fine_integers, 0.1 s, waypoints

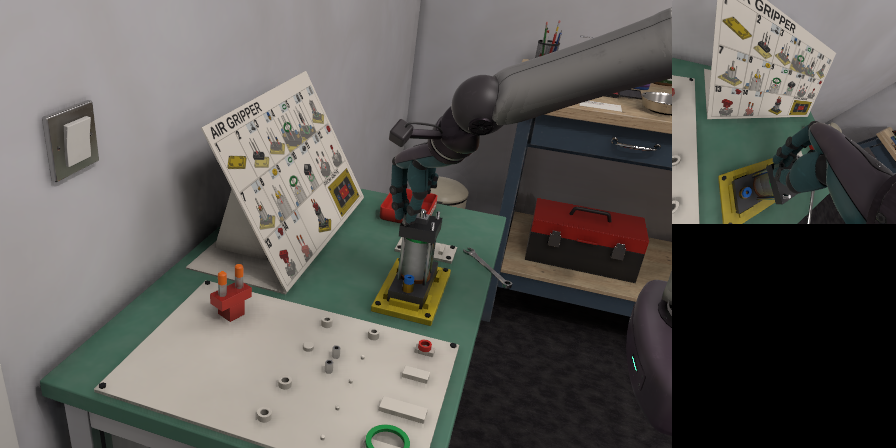R 513 -16 153, 1 0 -100, 71 -70 0, 4, tips 15 37 125, 24 54 126, 6 59 125, -10 40 66, -22 39 59. Base. Camera 344 881 588, 27 -85 -46, -94 -33 6
51311,-1628,15258,28983,12056,79,439,1505,3691,12498,2412,5388,12608,642,5871,12539,-972,3986,6585,-2164,3892,5942,0,0,0

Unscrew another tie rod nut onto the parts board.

51286,-1592,15219,28248,13685,45,0,1605,4654,12191,2303,5223,12402,558,5355,12342,-972,3986,6285,-2064,3892,5642,-1,-14,-10
